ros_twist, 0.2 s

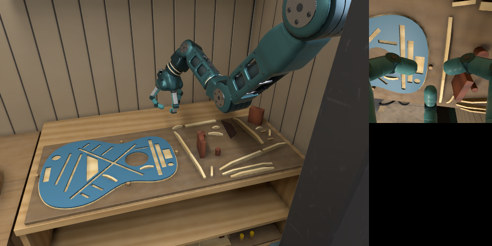R 579 160 161, -1 4 -100, -39 -92 -4, 38, tips 0 -28 136, 24 14 137, -24 14 136. Base. Camera -330 361 665, 82 -24 -52, -28 -96 0

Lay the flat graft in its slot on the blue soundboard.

twist: {linear: {x: 0.157, y: -0.235, z: 0.097}, angular: {x: -0.07, y: -0.01, z: -0.11}}
gripper: {position: 0.038}
thumb: {thumb_x: 0.000, thumb_y: 0.000, thumb_z: 0.000}
index: {index_x: 0.000, index_y: 0.000, index_z: 0.000}
middle: {middle_x: 0.000, middle_y: 0.000, middle_z: 0.000}
cmd_vel: {linear: {x: 0.000, y: 0.000}, angular: {z: 0.00}}
